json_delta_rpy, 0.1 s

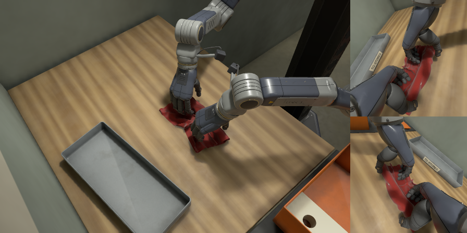R 560 -38 850, -28 4 -96, 88 41 -24, 54, tips 15 12 125, 21 81 126, 4 82 125, -12 82 122, -27 83 109. L 576 76 849, -26 4 -96, -73 64 23, 54, tips 15 -12 124, 21 -81 126, 4 -82 126, -12 -82 121, -28 -84 110. Base. Camera 927 405 1574, -32 -49 -81, -80 60 -5

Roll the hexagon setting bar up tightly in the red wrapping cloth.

{"right": {"position": {"x": -0.6, "y": -0.6, "z": 5.7}, "rotation": {"roll": -0.1, "pitch": -1.5, "yaw": 0.0}}, "left": {"position": {"x": -1.1, "y": 0.5, "z": 5.8}, "rotation": {"roll": -0.1, "pitch": -1.5, "yaw": 0.0}}}
